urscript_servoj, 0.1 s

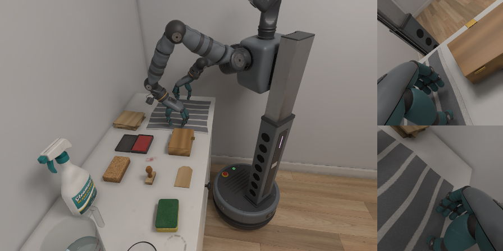R joints 74 -16 -92 81 44 -67 57, 355 254 851, 0 0 -100, 69 73 0, 44, tips 15 17 124, 21 76 125, 4 76 125, -12 77 122, -28 79 109. L joints -26 130 -42 103 -21 63 6, 169 418 849, 0 0 -100, 69 72 0, 44, tips 15 -18 125, 21 -76 125, 4 -76 125, -12 -77 122, -27 -79 109. Torso joints 684. Camera -558 851 1461, 66 -46 -60, -58 -81 -3
servoj([1.2942, -0.2813, -1.6115, 1.4071, 0.7757, -1.1688, 0.9924]) # right
rq_move(138) # right
set_thumb([0.015, 0.017, 0.124]) # right
set_index([0.021, 0.076, 0.125]) # right
set_middle([0.004, 0.076, 0.125]) # right
set_ring([-0.012, 0.077, 0.122]) # right
set_little([-0.028, 0.079, 0.109]) # right
servoj([-0.4579, 2.2758, -0.7272, 1.7915, -0.3585, 1.1042, 0.1068]) # left
rq_move(139) # left
set_thumb([0.015, -0.018, 0.125]) # left
set_index([0.021, -0.076, 0.125]) # left
set_middle([0.004, -0.076, 0.125]) # left
set_ring([-0.012, -0.077, 0.122]) # left
set_little([-0.027, -0.079, 0.109]) # left
set_torso([0.684])

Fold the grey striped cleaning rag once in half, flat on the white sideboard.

servoj([1.2468, -0.2769, -1.6174, 1.3937, 0.7325, -1.1560, 0.9808]) # right
rq_move(137) # right
set_index([0.021, 0.076, 0.126]) # right
set_little([-0.027, 0.079, 0.110]) # right
servoj([-0.4999, 2.2420, -0.6969, 1.7775, -0.3715, 1.0753, 0.1162]) # left
set_thumb([0.015, -0.017, 0.125]) # left
set_index([0.021, -0.077, 0.125]) # left
set_little([-0.027, -0.078, 0.109]) # left
